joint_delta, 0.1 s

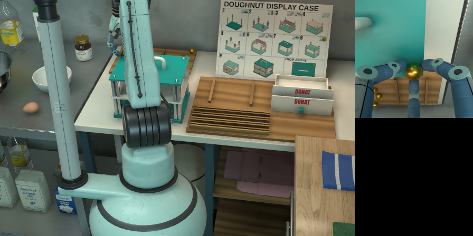R joints -22 23 90 -3 60 -35, 480 197 183, 0 1 -100, 52 85 1, 29, tips 0 -22 147, 20 11 147, -19 11 147. Torso joints 280. Base. Camera -1022 -283 1088, 77 15 -61, 17 -99 -3

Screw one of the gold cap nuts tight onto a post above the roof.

R500499502500499503501t500500500i500500500m500501500 B500500500
